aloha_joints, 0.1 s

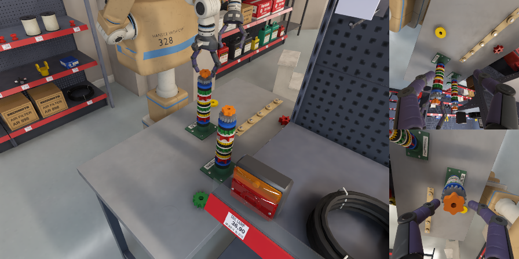R joints 144 1 -132 90 -49 53 -10, 395 -115 300, 0 1 -100, -99 -17 0, 53, tips 0 -35 146, 0 35 146. L joints 134 47 -92 141 -64 19 55, 311 159 306, 29 -37 -88, 78 62 0, 74, tips 0 46 146, 0 -45 147. Torso joints 578. Base. Camera 987 -782 754, -53 55 -65, 71 70 1
[2.330, 0.815, -1.614, 2.464, -1.110, 0.336, 0.963, 0.59, 0.000, 0.046, 0.146, 0.000, -0.045, 0.147, 2.508, 0.021, -2.296, 1.579, -0.854, 0.922, -0.182, 0.42, 0.000, -0.035, 0.146, 0.000, 0.035, 0.146, 0.578, 0.000, 0.000, 0.000]

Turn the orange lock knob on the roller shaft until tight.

[2.331, 0.815, -1.614, 2.463, -1.111, 0.337, 0.963, 0.59, 0.000, 0.046, 0.146, 0.000, -0.045, 0.147, 2.503, 0.023, -2.285, 1.578, -0.872, 0.914, -0.697, 0.43, 0.000, -0.035, 0.146, 0.000, 0.035, 0.146, 0.578, 0.000, 0.000, 0.000]
